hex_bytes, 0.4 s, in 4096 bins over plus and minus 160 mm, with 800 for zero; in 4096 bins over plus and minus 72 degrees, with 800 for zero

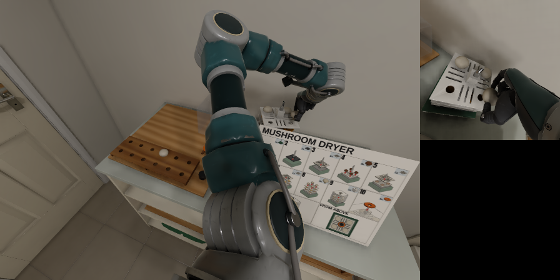R 342 398 531, -1 100 -1, 33 1 94, 22, tips 17 21 107, 17 71 108, 6 44 66, -10 42 58, -22 41 53. Base. Head -68 45. Camera 613, 0 71 70, 100 0 0

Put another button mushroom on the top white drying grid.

805808802800800800EC3800800800800800800800800800800800800800800800800800800800800
